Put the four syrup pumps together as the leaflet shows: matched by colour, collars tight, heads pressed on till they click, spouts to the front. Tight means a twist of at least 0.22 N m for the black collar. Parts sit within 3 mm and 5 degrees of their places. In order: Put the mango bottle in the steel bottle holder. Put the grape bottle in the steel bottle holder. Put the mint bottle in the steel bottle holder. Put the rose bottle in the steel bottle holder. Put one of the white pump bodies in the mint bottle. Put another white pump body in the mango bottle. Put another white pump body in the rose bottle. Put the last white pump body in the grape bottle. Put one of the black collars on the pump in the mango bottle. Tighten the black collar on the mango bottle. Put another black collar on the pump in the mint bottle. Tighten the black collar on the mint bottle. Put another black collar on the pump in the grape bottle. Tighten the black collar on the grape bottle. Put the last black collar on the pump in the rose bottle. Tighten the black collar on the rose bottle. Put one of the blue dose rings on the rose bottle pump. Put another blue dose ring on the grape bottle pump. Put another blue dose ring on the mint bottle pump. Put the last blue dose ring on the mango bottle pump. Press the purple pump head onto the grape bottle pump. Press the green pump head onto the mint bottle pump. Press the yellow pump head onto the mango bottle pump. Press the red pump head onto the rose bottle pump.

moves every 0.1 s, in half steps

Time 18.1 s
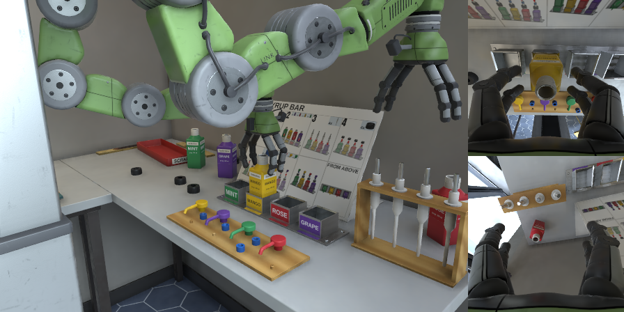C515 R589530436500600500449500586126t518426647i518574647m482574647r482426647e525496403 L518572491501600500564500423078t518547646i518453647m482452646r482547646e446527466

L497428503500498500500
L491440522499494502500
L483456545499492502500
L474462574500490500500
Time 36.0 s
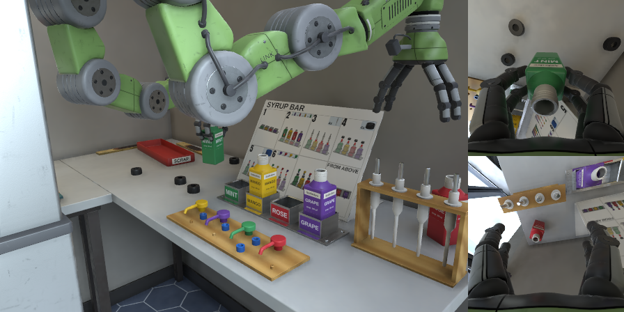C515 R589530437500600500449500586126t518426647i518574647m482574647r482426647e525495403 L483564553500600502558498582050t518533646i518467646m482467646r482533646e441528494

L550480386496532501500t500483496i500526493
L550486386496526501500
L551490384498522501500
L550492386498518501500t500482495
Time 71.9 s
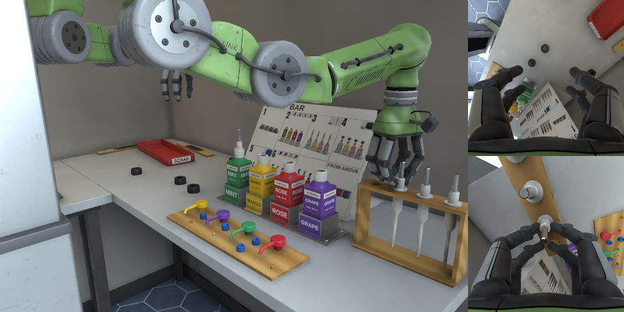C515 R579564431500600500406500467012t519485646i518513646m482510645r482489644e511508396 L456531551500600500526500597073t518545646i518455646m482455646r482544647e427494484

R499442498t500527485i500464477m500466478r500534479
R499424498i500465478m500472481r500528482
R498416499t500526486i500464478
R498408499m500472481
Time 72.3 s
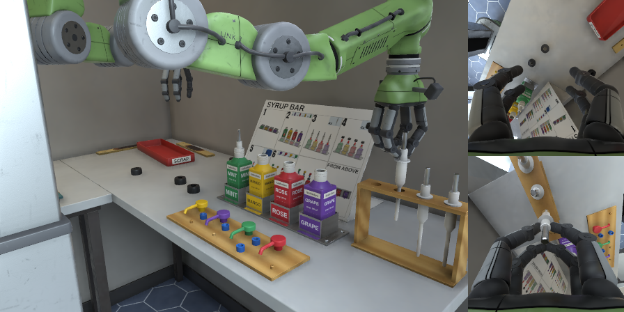C515 R579549431500600500406500467009t519487645i518512645m482505642r482495642e512502396 L456531551500600500526500597073t518545646i518455646m482455646r482544647e427494484

R498406499
R498418499
R495436503
R482458518500496500500
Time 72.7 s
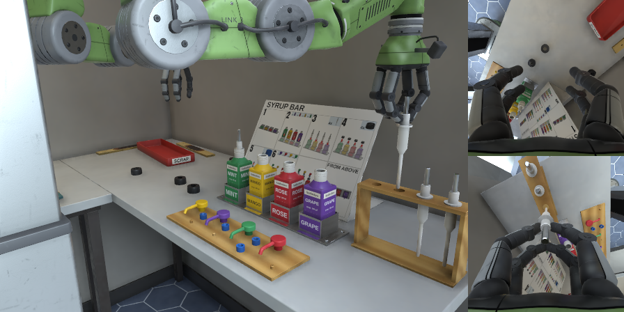C515 R579531432500600500406501467009t519488645i518512645m482505642r482495642e513492397 L456531551500600500526500597073t518545646i518455646m482455646r482544647e427494484

R465474535500490500500
R443482558498484501500
R429486577499482502500
R421490585500478500500
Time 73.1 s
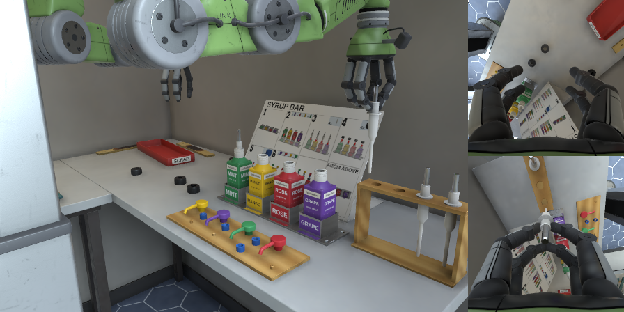C515 R566527446500600500410500455009t519488645i518512645m482505642r482495642e508489401 L456531551500600500526500597073t518545646i518455646m482455646r482544647e427494484

R416490586500474500500
R413490583502470501500
R414490579502466501500
R413490577501462502500
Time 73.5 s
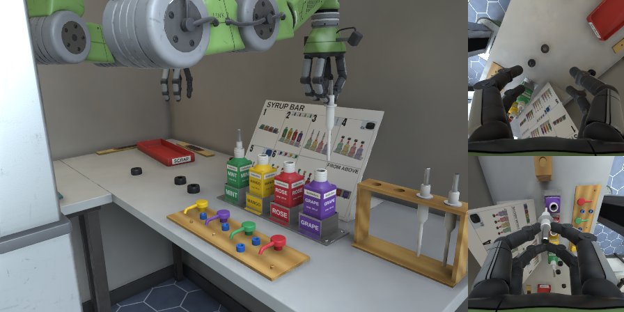C515 R547525465501600500424500435009t519488645i518512645m482505642r482495642e502488407 L456531551500600500526500597073t518545646i518455646m482455646r482544647e427494484

R412490574501462502500
R410490574502460501500
R408492573500460500500
R410492572500462500500
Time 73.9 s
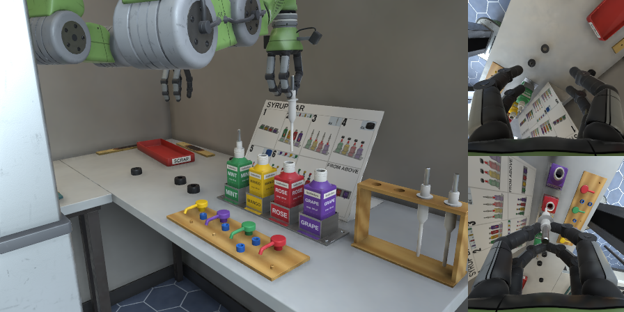C515 R528524482501600499446500416009t519488645i518512645m482505642r482495642e496486415 L456531551500600500526500597073t518545646i518455646m482455646r482544647e427494484

R414494566502464501500
R428500554501470502500
R447506539501478502500
R472512519
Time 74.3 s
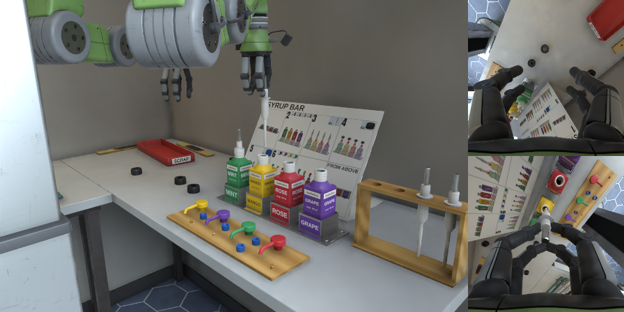C515 R514525493500600499464499407009t519488645i518512645m482505642r482495642e492485423 L456531552500600500526500597073t518545646i518455646m482455646r482544647e427494484

R491514504504496501500
R501510496
R502506494
R501502496
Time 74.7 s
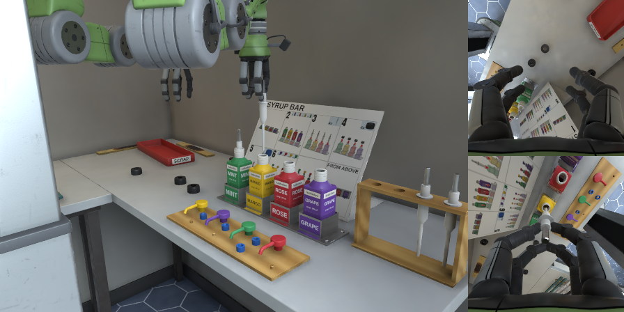C515 R513527493500600500465500406009t519488645i518512645m482505642r482495642e492487423 L456531551500600500526500597073t518545646i518455646m482455646r482544647e427494484

hold
hold
hold
hold
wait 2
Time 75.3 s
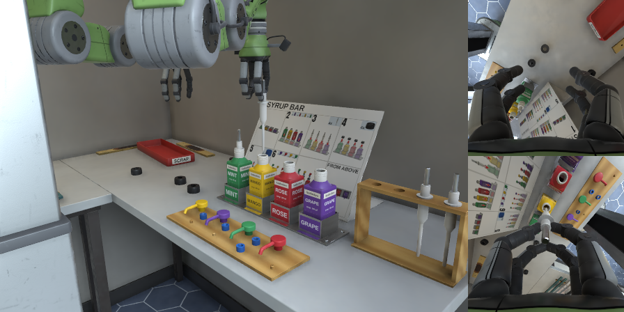C515 R513527493500600500465500406009t519488645i518512645m482505642r482495642e492487423 L456531552500600500526500597073t518545646i518455646m482455646r482544647e427494484

R500498494
hold
hold
hold
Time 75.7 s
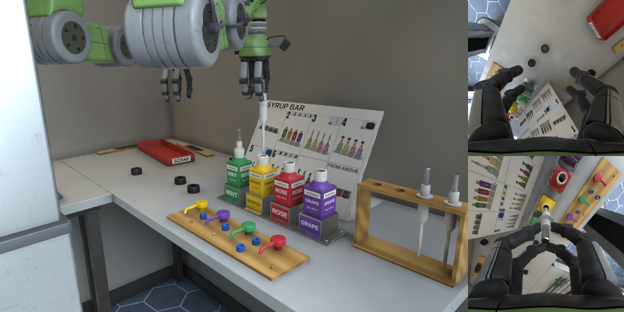C515 R513527493500600500465500406009t519488645i518512645m482505642r482495642e492487422 L456531552500600500526500597073t518545646i518455646m482455646r482544647e427494484

R499514498
R497530495
R497548495
R499558496
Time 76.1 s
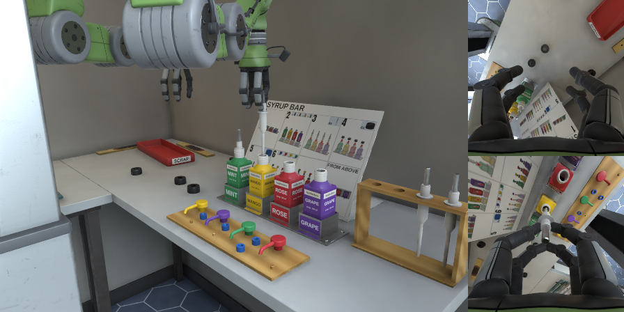C515 R513535493500600500465500406009t519488645i518512645m482505642r482495642e491492422 L456531552500600500526500597073t518545646i518455646m482455646r482544647e427494484

R499568496
R501568496
R501560496
R499550498
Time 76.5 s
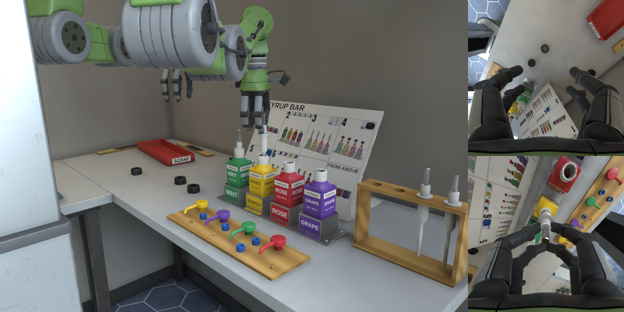C515 R513549493500600500465500406009t519488645i518512645m482505642r482495642e491500421 L456531552500600500526500597073t518545646i518455646m482455646r482544647e427494484

R499548498
R499550496
R499550496
R501542496
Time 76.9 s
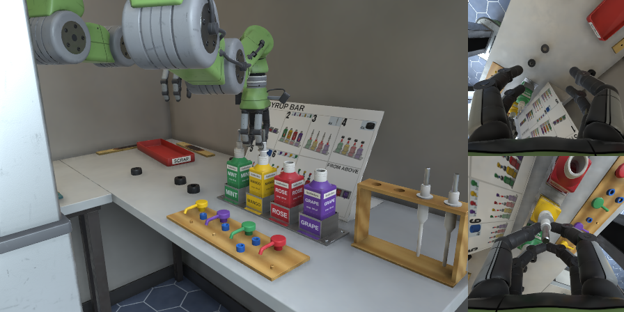C515 R513560493500600500465500406009t519488645i518512645m482505642r482495642e491506420 L456531552500600500526500597073t518545646i518455646m482455646r482544647e427494484

R501524496
hold
R499498498
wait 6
R499498498t500513494i500480491m500485492r500515493
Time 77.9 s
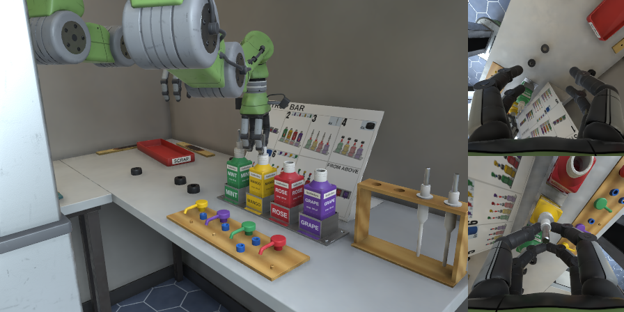C515 R513562493500600500465500406009t519488645i518512645m482505642r482495642e490507419 L456531552500600500526500597073t518545646i518455646m482455646r482544647e427494484

R499496498t500499500i500499500m500499500r500501500
Ri500501500m500501500r500499500
Rt500499500i500501500m500501500
Rt500499499i500502499m500501499r500499499
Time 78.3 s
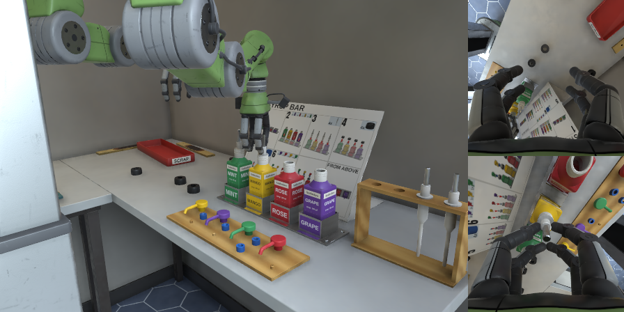C515 R513562493500600500465500406013t519486645i518515646m482507643r482493643e490507419 L456531552500600500526500597073t518545646i518455646m482455646r482544647e427494484

Rt500498500m500502500r500498500
Rt500491501i500508500m500511502r500489502
Rt500491501i500508501m500513503r500487503
Rt500494501m500513503r500487503
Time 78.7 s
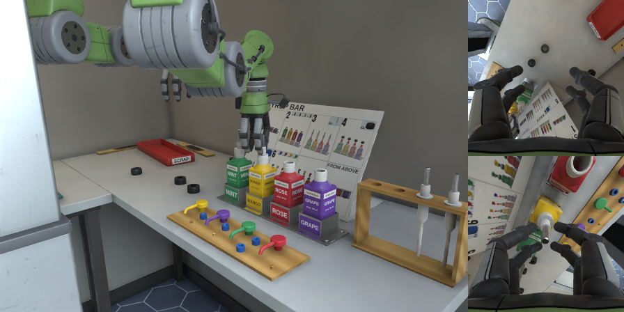C515 R513562493500600500465500406026t519478646i518520646m482515645r482485644e490507419 L456531552500600500526500597073t518545646i518455646m482455646r482544647e427494484

Rm500508502
R501494498t500499500i500503500m500506501r500494501
R501474498r500496501
R501450498i500502500
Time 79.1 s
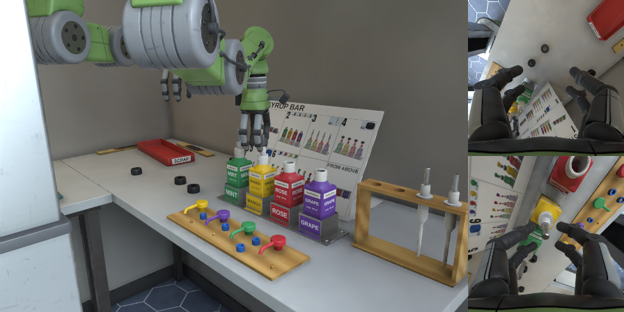C515 R513558493500600500465500406033t519476646i518525646m482524646r482476646e491506420 L456531552500600500526500597073t518545646i518455646m482455646r482544647e427494484

R499438496
R502438492m500501500
R516454480498504499500
R535470465498510499500
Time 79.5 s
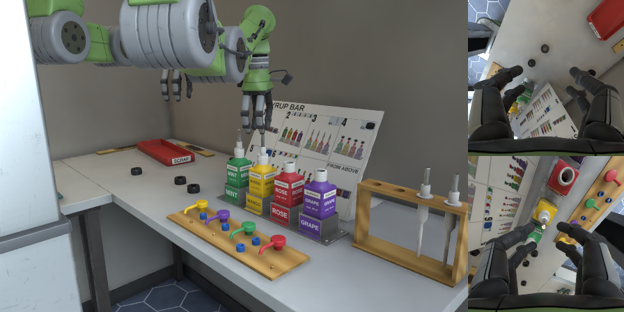C515 R516547490500600500463500407033t519476646i518525646m482525646r482475646e491501419 L456531552500600500526500597073t518545646i518455646m482455646r482544647e427494484

R557480442500516500500
R574482424500522500500
R584484414498524501500
R587486411498526499500
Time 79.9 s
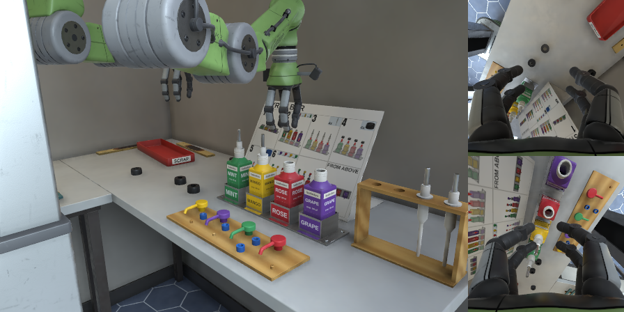C515 R532543475500600500448500414033t519476646i518525646m482525646r482475646e495501410 L456531551500600500526500597073t518545646i518455646m482455646r482544647e427494484

R587490411498530499500
R588492413498532499500
R590494414498534499500
R590496414498536499500e526488474 Le502502501
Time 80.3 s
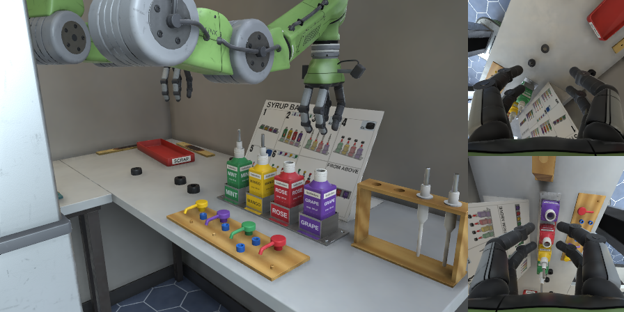C515 R551541456500600500429500430033t519476646i518525646m482525646r482475646e499500403 L456531551500600500526500597073t518545646i518455646m482455646r482544647e427494484

R588500413498538499500
R588502413498538499500
R588502413499534498500
R587502415499532498500
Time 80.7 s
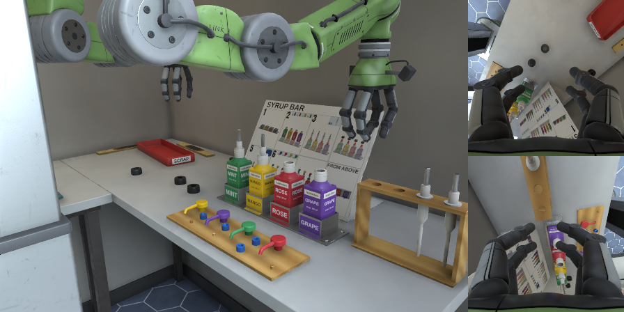C515 R570542437500600500413500451033t519476646i518525646m482525646r482475646e506499398 L456531551500600500526500597073t518545646i518455646m482455646r482544647e427494484

R585506417499528498500
R579510421501522498500
R561514441501516498500
R539520459498512499500
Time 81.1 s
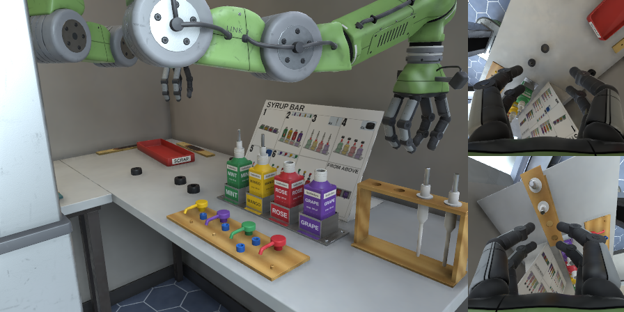C515 R586545423499600500406499465033t519476646i518525646m482525646r482475646e515499395 L456531551500600500526500597073t518545646i518455646m482455646r482544647e427494484

R518520480
R504518495
R498510499
R496506501501500498500
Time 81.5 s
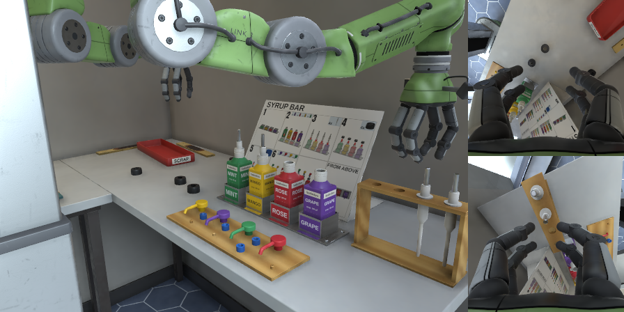C515 R587548421500600500406499467033t519476646i518525646m482525646r482475646e517501394 L456531551500600500526500597073t518545646i518455646m482455646r482544647e427494484

hold
hold
hold
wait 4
R497512497500488500500
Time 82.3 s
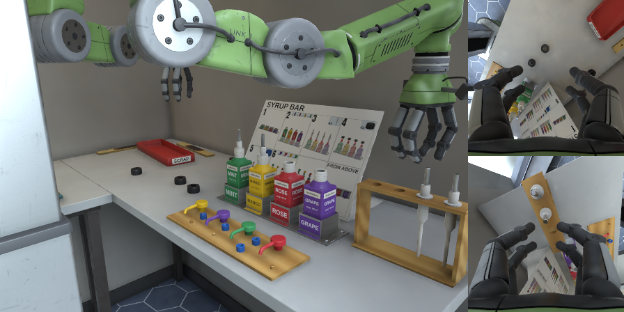C515 R587549421500600500406500467033t519476646i518525646m482525646r482475646e516501394 L456531551500600500526500597073t518545646i518455646m482455646r482544647e427494484

R497528495500480500500
R497546497500486500500
R499558498
R498552499501498498500
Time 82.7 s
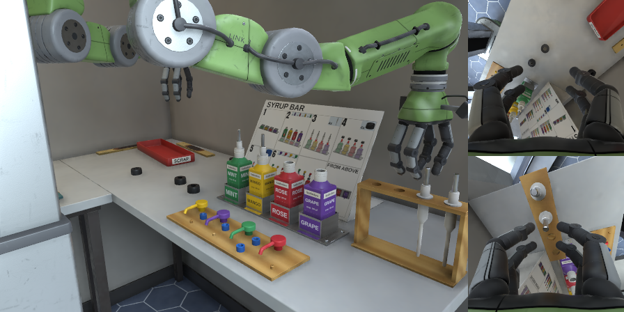C515 R587558421500600499409499458034t519476646i518525646m482525646r482475646e516505394 L456531551500600500526500597073t518545646i518455646m482455646r482544647e427494484

R498538499
R499520498
hold
hold
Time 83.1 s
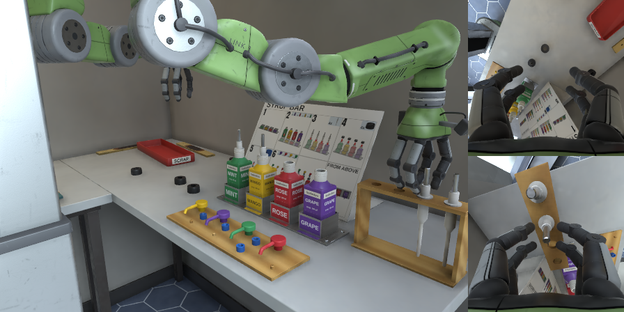C515 R587563421500600500410500457033t519476646i518525646m482525646r482475646e515508393 L456531551500600500526500597073t518545646i518455646m482455646r482544647e427494484

hold
R498500499t500504500i500495500m500495500r500505500
Rt500510500i500490500m500489500r500511500
R498500499t500511500i500489500m500488500r500511500
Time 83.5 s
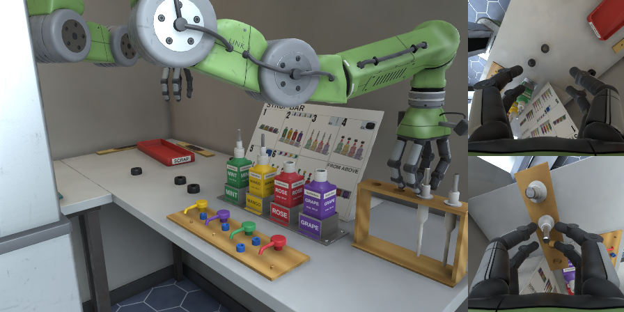C515 R587564421500600500410500457026t519479646i518522646m482521647r482479646e515508393 L456531551500600500526500597073t518545646i518455646m482455646r482544647e427494484

R498502499m500492500
Rt500506498i500489497m500489496r500511496
R499496498t500516493i500476489m500477489r500524489
R499470498t500525486i500464478m500466478r500534478
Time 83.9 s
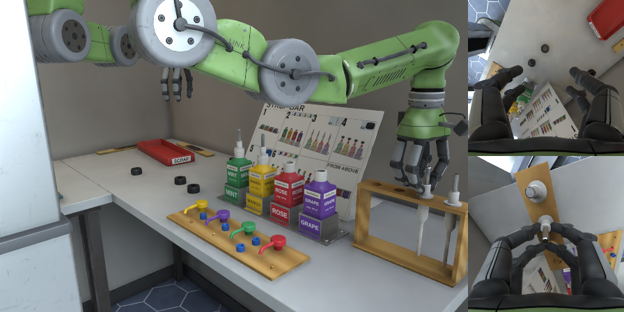C515 R587563421500600500410500457010t519487646i518513646m482506643r482495643e515508393 L456531551500600500526500597073t518545646i518455646m482455646r482544647e427494484

R499440498t500527485i500463477m500470480r500529480
R498418499m500471481r500528481
R496410499i500464478m500472482r500527483
R498404499
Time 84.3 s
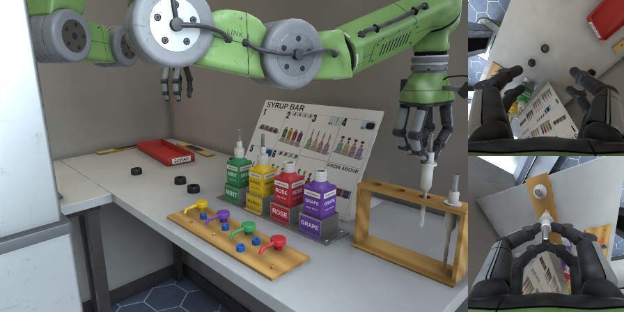C515 R587548421501600500410501457009t519488645i518513645m482505642r482495642e515501394 L456531551500600500526500597073t518545646i518455646m482455646r482544647e427494484

R498402499t500525486m500473483
R497414503499498502500
R493436510499496502500t500525487i500465479
R480460540499486502500
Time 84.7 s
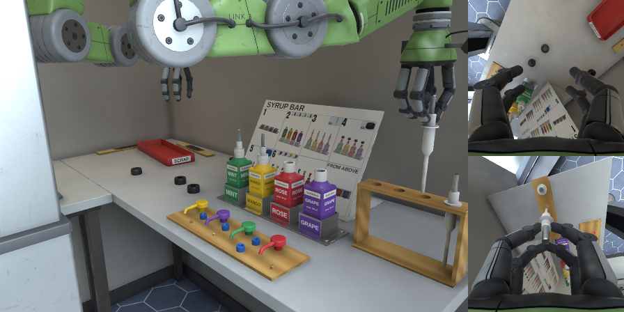C515 R586530422501600500410501456009t519488645i518513645m482505643r482495642e517491395 L456531551500600500526500597073t518545646i518455646m482455646r482544647e427494484

R467478571499476502500t500524487i500466480m500474484r500526484
R453494595500470500500r500525484
R448506608500470500500t500523488i500466481r500525485
R445514611500472500500i500467481m500475485r500524485
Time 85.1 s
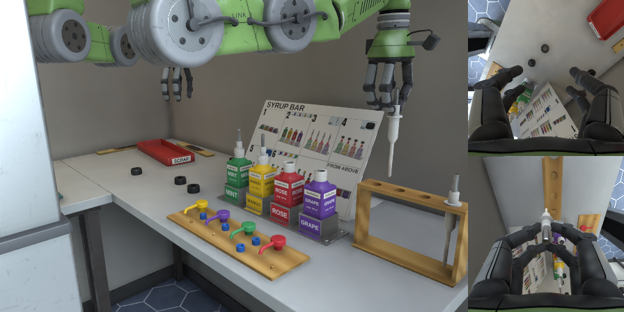C515 R578529442500600499421500439009t519488645i518513645m482505643r482495643e515489403 L456531551500600500526500597073t518545646i518455646m482455646r482544647e427494484

R443514610502472501500
R434512606502472501500
R424506596502472501500t500522489i500468482m500476486r500523486
R410494580502472501500
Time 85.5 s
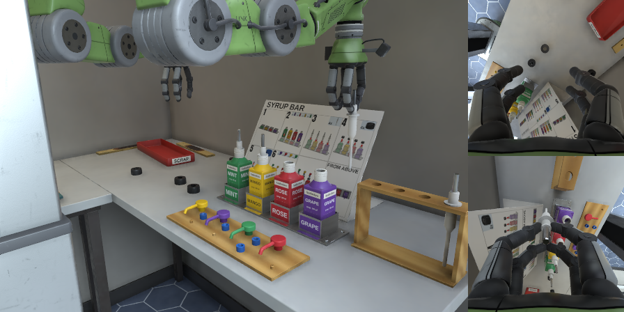C515 R561531468500600499438499422009t519488646i518513646m482505643r482495643e511490413 L456531552500600500526500597073t518545646i518455646m482455646r482544647e427494484

R395484561502472501500
R385472535502474501500i500469483m500477486
R385466514502478501500t500521489r500522487
R399472504502482501500
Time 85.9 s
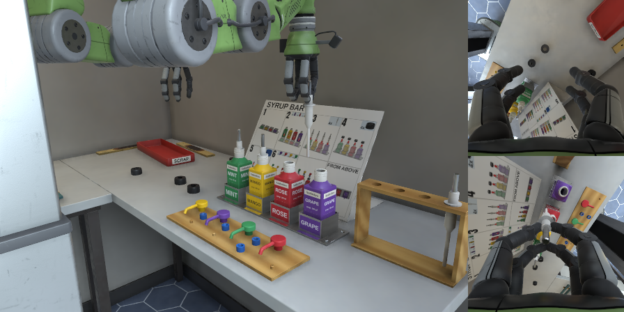C515 R537526475501600500453501412009t519488646i518513646m482505643r482495643e500488413 L456531552500600500526500597073t518545646i518455646m482455646r482544647e427494484

R423484500499486502500i500470484m500478487
R455500497499492502500
R482512497
R496512499
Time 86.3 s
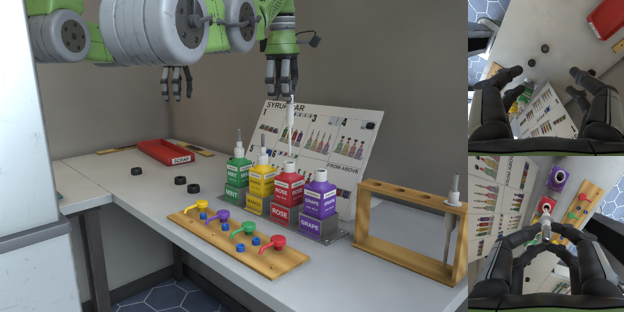C515 R528526476501600500458500409009t519488646i518513646m482505643r482495643e494489411 L456531552500600500526500597073t518545646i518455646m482455646r482544647e428494484

R499506498499498502500
R499502496
hold
hold
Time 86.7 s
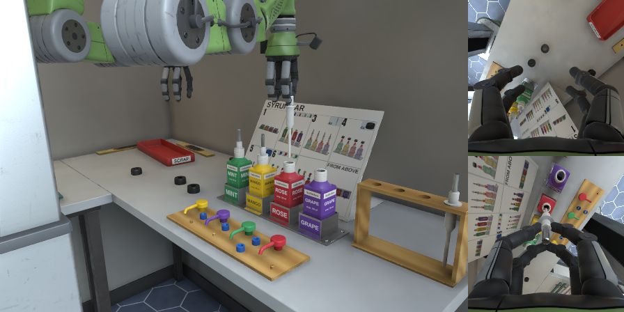C515 R528527476500600500459500409009t519488646i518513646m482505643r482495643e494489411 L456531551500600500526500597073t518545646i518455646m482455646r482544647e427494484

hold
hold
hold
hold
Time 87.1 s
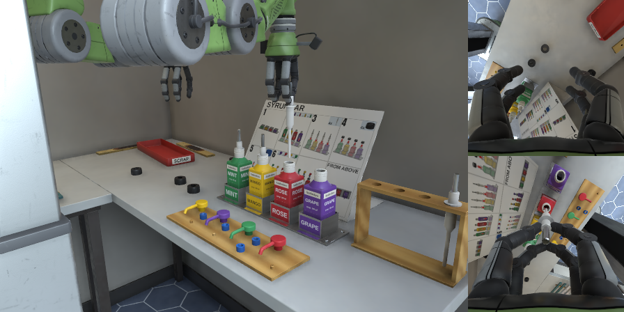C515 R528527476500600500459500409009t519488646i518513646m482505643r482495643e494489411 L456531552500600500526500597073t518545646i518455646m482455646r482544647e427494484

R501498496
hold
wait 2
R499514498
R499532498
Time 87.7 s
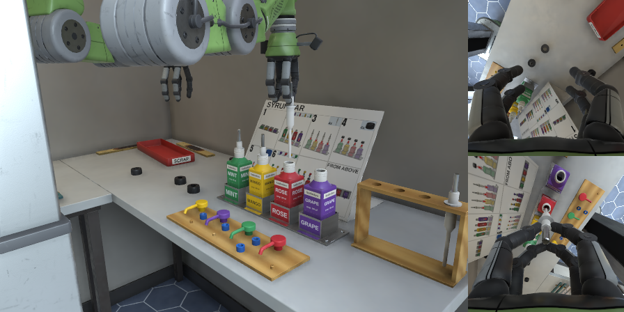C515 R529528475500600500459500409009t519488646i518513646m482505643r482495643e494490411 L456531551500600500526500597073t518545646i518455646m482455646r482544647e427494484

R499548498
R499558496
R499568496
R499570496
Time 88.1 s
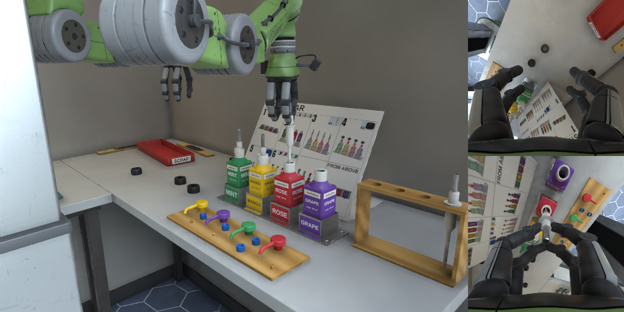C515 R529541475500600499459499409009t519488646i518513646m482505643r482495643e494499410 L456531552500600500526500597073t518545646i518455646m482455646r482544647e427494484

R499560496
R499550496
R499550498
R499552498
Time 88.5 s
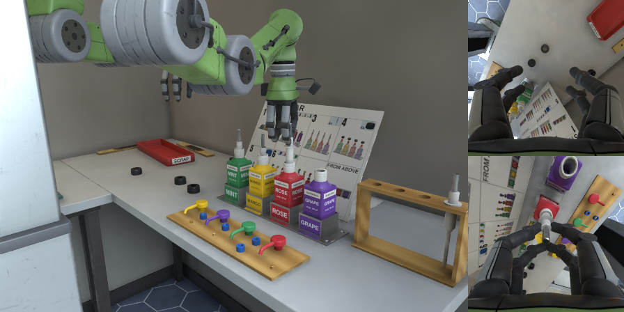C515 R528553475500600499459499409009t519488646i518513646m482505643r482495643e493506408 L456531551500600500526500597073t518545646i518455646m482455646r482544647e427494484

R501548498
R501542496
R501524496
hold
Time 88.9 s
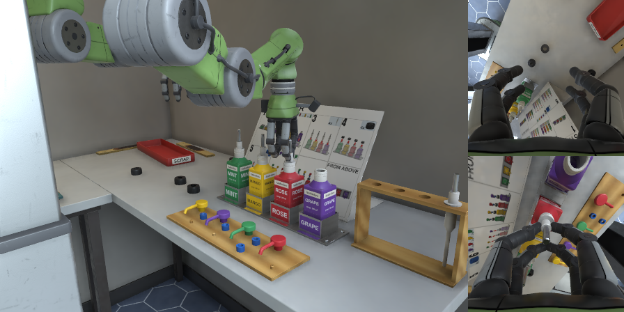C515 R529562475500600500459500409009t519488645i518513646m482505643r482495643e493510408 L456531552500600500526500597073t518545646i518455646m482455646r482544647e427494484

hold
Rt500516493i501477489m500483491r500517491
R499500498t500505498i500492497m500494497r500506497
Rt500499500i500501500m500501500r500499500
Rt500499500i500501500m500501500r500499500
Rt500498500i500501500m500501500r500499500
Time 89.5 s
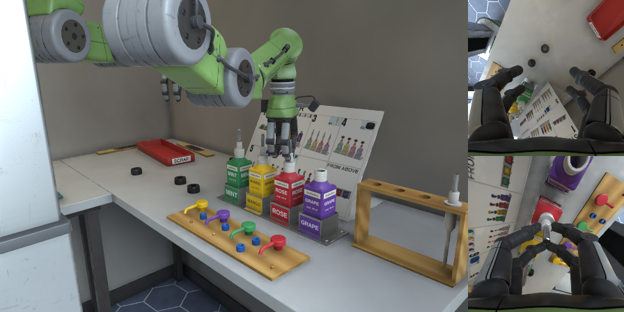C515 R529562475500600500459500409013t519487646i518515646m482507644r482494643e493510408 L456531552500600500526500597073t518545646i518455646m482455646r482544647e427494484

Rt500498500i500501500m500502500r500498500
Rt500494500i500505500m500508501r500492501
Rt500491500i500509500m500513502r500487502
Ri500507500m500513502r500487502
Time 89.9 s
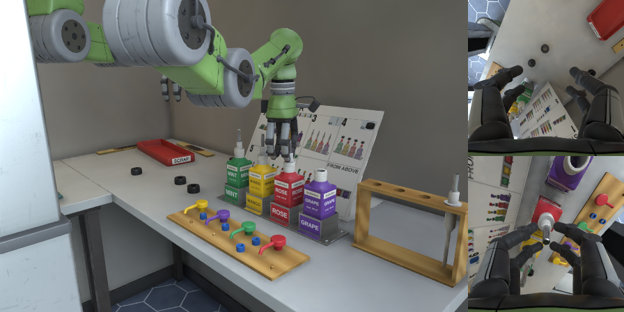C515 R529562475500600500459500409023t519481646i518520646m482513645r482487644e493510408 L456531552500600500526500597073t518545646i518455646m482455646r482544647e427494484

Rm500510502r500490502
R501494498i500502500m500506501r500493501
R501472498t500499501m500504501
R499448496
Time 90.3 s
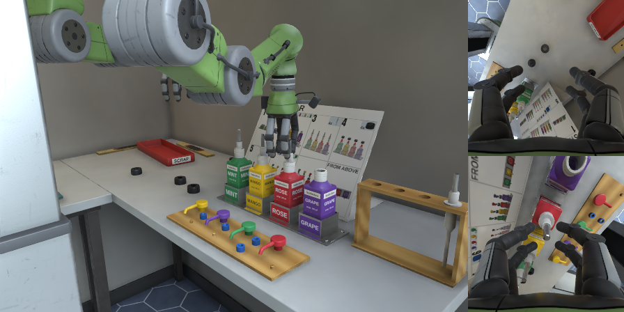C515 R529558475500600500459500409033t519476646i518524646m482524646r482476646e493509408 L456531552500600500526500597073t518545646i518455646m482455646r482544647e427494484

R499436496
R502438494500502500500m500501500
R518454480500506500500
R537470461499510502500
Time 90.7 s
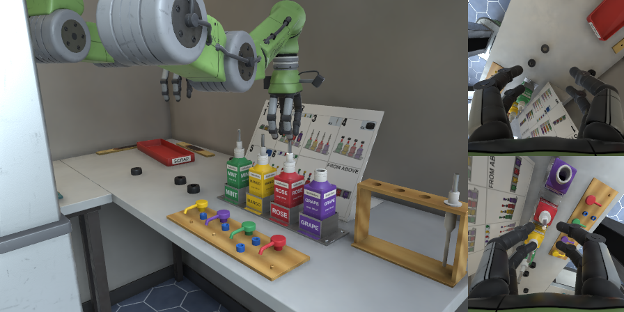C515 R531547472500600500456500410033t519475647i518524646m482525647r482476646e494504408 L456531552500600500526500597073t518545646i518455646m482455646r482544647e427494484

R560480436499516502500
R578484419500522500500
R586484413500526500500
R589486411498528499500
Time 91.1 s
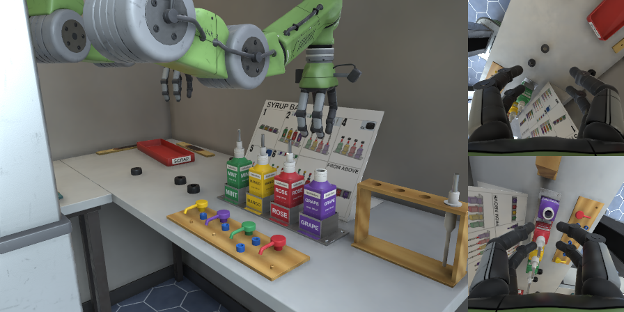C515 R548543456500600501441500419033t519475647i518524646m482525647r482476646e497502401 L456531551500600500526500597073t518545646i518455646m482455646r482544647e427494484

R589490411498532499500
R589492411498536499500
R590494414498538499500
R590498414499540498500
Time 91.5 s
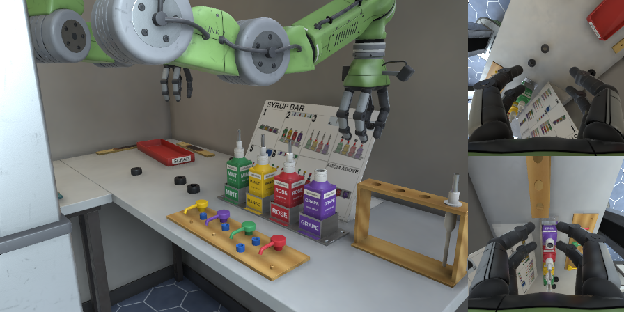C515 R568542437499600500422500438033t519475647i518524646m482525647r482476646e504500397 L456531551500600500526500597073t518545646i518455646m482455646r482544647e427494484

R592500414499538498500
R592504414500534500500
R589506416501530498500
R582510420499526498500
